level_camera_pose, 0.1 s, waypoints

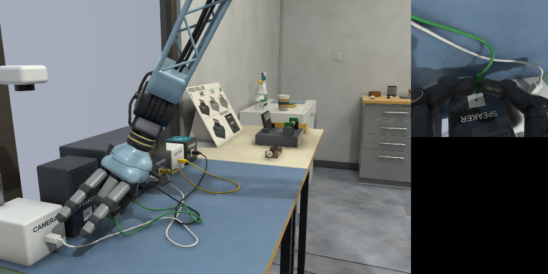R -226 340 746, -43 90 -9, -30 -23 -93, 5, tips 0 -16 158, 30 120 161, 0 12 161, -30 120 161. Camera 382, 0 21 98, 100 1 0
R443585437457590491470477407005t500500500i500500500m500500500r500500500

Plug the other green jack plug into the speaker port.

R440585438457590491470477407000t500505497m500493497
